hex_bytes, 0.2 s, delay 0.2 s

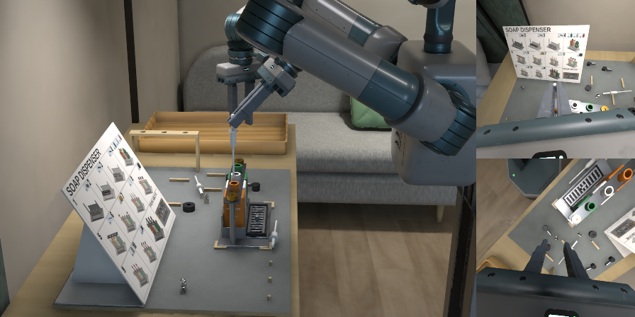R 4 594 1790, 0 100 -1, -82 0 -57, 40. L -12 506 1534, -69 71 -13, -19 0 98, 7. Base. Camera 1661, 0 37 93, 100 1 0

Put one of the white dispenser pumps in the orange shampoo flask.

800800800800800800B0C6D0805928800800800FFB800800800
